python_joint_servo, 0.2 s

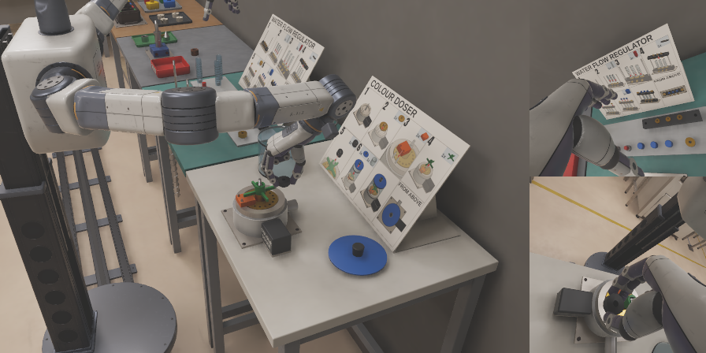R joints 104 43 -112 67 125 -113 -144, 526 -340 175, 1 0 -100, -98 20 -1, 21, tips 15 28 124, 24 65 125, 6 64 125, -10 42 56, -22 42 51. L joints 127 57 -92 116 83 -106 83, 479 277 384, 0 0 -100, -86 -52 0, 96, tips 15 12 123, 21 -106 124, 4 -106 125, -13 -107 122, -28 -104 102. Torso joints 714. Base. Camera 289 -1259 809, 17 82 -55, 98 -21 0
right.servo_j([1.810, 0.753, -1.957, 1.175, 2.177, -1.964, -2.519])
right.gripper.move(0.021)
right.move_thumb(0.015, 0.028, 0.124)
right.move_index(0.024, 0.065, 0.125)
right.move_middle(0.006, 0.064, 0.125)
right.move_ring(-0.010, 0.042, 0.056)
right.move_little(-0.022, 0.042, 0.051)
left.servo_j([2.221, 0.997, -1.603, 2.024, 1.457, -1.852, 1.451])
left.gripper.move(0.096)
left.move_thumb(0.015, 0.012, 0.123)
left.move_index(0.021, -0.106, 0.124)
left.move_middle(0.004, -0.106, 0.125)
left.move_ring(-0.013, -0.107, 0.122)
left.move_little(-0.028, -0.104, 0.102)
torso.move(0.714)
base.move(0.000, 0.000, 0.000)

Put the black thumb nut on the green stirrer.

right.servo_j([1.829, 0.725, -1.956, 1.331, 2.097, -1.983, -2.647])
right.gripper.move(0.006)
right.move_thumb(0.016, 0.045, 0.119)
right.move_index(0.023, 0.058, 0.123)
right.move_middle(0.006, 0.056, 0.122)
right.move_ring(-0.010, 0.043, 0.056)
right.move_little(-0.021, 0.041, 0.051)
